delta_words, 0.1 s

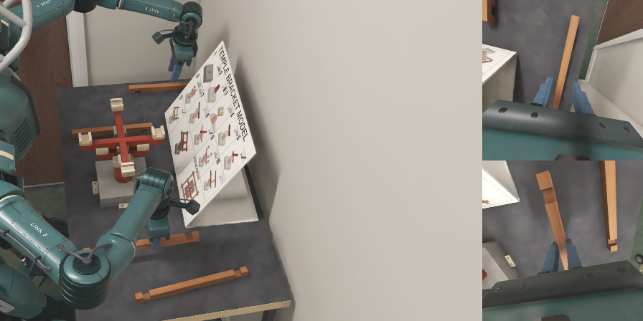R -62 1296 928, 0 100 0, 26 0 -96, 15. L -62 1295 1547, -21 98 -5, -21 0 98, 38. Base. Camera 2200, 8 73 68, 99 -11 0

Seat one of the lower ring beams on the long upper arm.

R up 3 close 7 L right 0
